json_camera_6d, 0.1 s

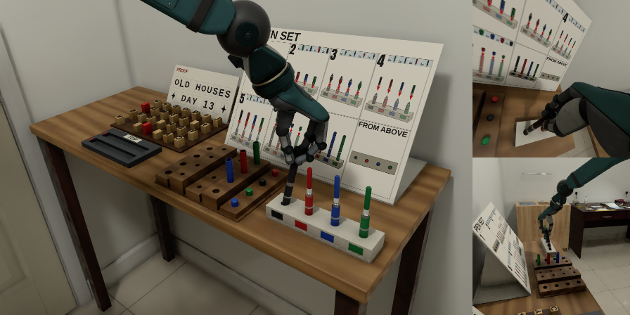R 102 -2 681, -8 88 46, 98 0 17, 0, tips 13 38 124, 24 54 125, 5 51 122. Camera 1257, -7 -87 -48
{"arm": {"position": [0.102, -0.002, 0.681], "rotation": [-0.152, -0.471, 0.869, 0.985, 0.001, 0.173], "gripper": 0.000, "thumb": [0.013, 0.038, 0.124], "index": [0.024, 0.054, 0.125], "middle": [0.005, 0.051, 0.122]}}

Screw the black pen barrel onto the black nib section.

{"arm": {"position": [0.101, 0.002, 0.675], "rotation": [-0.052, -0.525, 0.850, 0.996, 0.030, 0.079], "gripper": 0.000, "thumb": [0.018, 0.057, 0.117], "index": [0.022, 0.044, 0.122], "middle": [0.005, 0.047, 0.121]}}
